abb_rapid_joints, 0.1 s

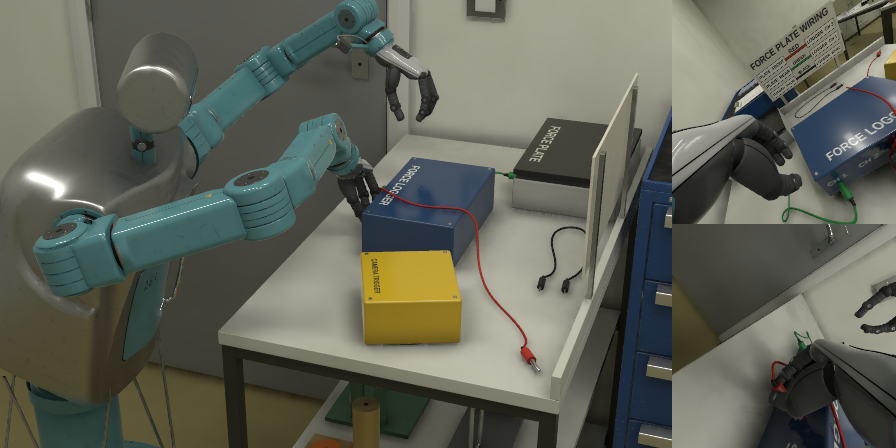R joints 128 -11 -90 77 84 -56 8, 528 222 34, 29 -5 -96, 15 99 0, 8, tips 17 36 124, 20 58 125, 4 60 125. L joints 145 76 -86 97 96 -81 21, 579 399 174, 8 -14 -99, -99 9 -9, 24, tips 15 -27 124, 21 -66 125, 4 -66 125. Torso joints 67. Base. Camera 902 -1639 929, -20 88 -43, 98 22 -2
T_ROB_R: MoveAbsJ [128.4,-11.5,-90.4,77.4,83.8,-55.6,8.5], vmax, fine, tool0;
T_ROB_R: g_MoveTo 7.7;
T_ROB_R: Set_thumb [16.8,36.2,123.7];
T_ROB_R: Set_index [20.2,58.1,125.2];
T_ROB_R: Set_middle [4.1,59.8,124.7];
T_ROB_L: MoveAbsJ [144.7,75.5,-86.1,97.0,95.9,-81.1,21.2], vmax, fine, tool0;
T_ROB_L: g_MoveTo 23.9;
T_ROB_L: Set_thumb [15.4,-27.4,124.1];
T_ROB_L: Set_index [21.0,-66.2,125.3];
T_ROB_L: Set_middle [4.1,-66.4,124.9];
Set_torso [67.1];
Set_base [0.0,0.0,0.0];

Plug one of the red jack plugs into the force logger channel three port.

T_ROB_R: MoveAbsJ [128.1,-11.3,-90.5,76.1,83.7,-55.6,7.4], vmax, fine, tool0;
T_ROB_R: g_MoveTo 0.0;
T_ROB_R: Set_thumb [18.3,60.6,113.5];
T_ROB_R: Set_index [19.7,40.5,118.0];
T_ROB_R: Set_middle [4.4,52.4,121.8];
T_ROB_L: MoveAbsJ [144.6,75.4,-86.2,96.8,95.9,-81.0,21.2], vmax, fine, tool0;
T_ROB_L: g_MoveTo 24.3;
T_ROB_L: Set_thumb [15.4,-27.5,124.1];
T_ROB_L: Set_index [21.0,-66.8,125.3];
T_ROB_L: Set_middle [4.1,-67.2,124.9];
Set_base [0.2,0.0,0.0];
